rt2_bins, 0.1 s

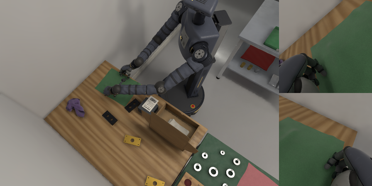R 597 36 15, 22 30 -93, 79 -61 -1, 33, tips 15 14 124, 15 80 126, 6 44 74, -10 40 66, -22 39 59. L 725 183 15, 3 4 -100, -75 66 1, 34, tips 15 -13 124, 16 -80 125, 7 -44 74, -10 -40 66, -22 -39 59. Base. Camera 530 896 1386, -2 -45 -89, -99 15 -5

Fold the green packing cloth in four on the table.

0 128 128 127 128 128 128 167 128 128 128 128 128 128 128 128 128 128 128 128 128 128 128 128 128 127 128 128 128 165 128 128 128 128 128 128 128 128 128 128 128 128 128 128 128 128 128 128
